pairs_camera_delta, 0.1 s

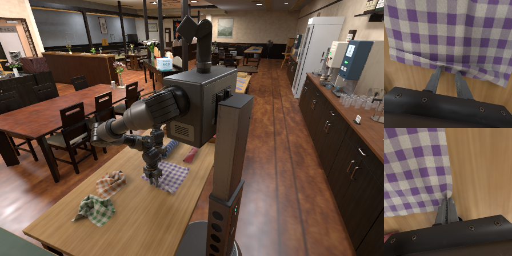R -234 231 1377, 0 89 45, -93 -17 32, 2. L -231 339 1161, -1 89 45, 83 26 -50, 35. Base. Camera 841, 0 -89 -45

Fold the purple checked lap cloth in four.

R: position x=+0 y=+1 z=+1 rotation rx=-0.1 ry=+0.1 rz=+0.1 grip=-2 | L: position x=+0 y=+2 z=+1 rotation rx=-0.1 ry=+0.0 rz=-0.1 grip=-3 | base forward=+0 left=+0 turn_left=+0.0
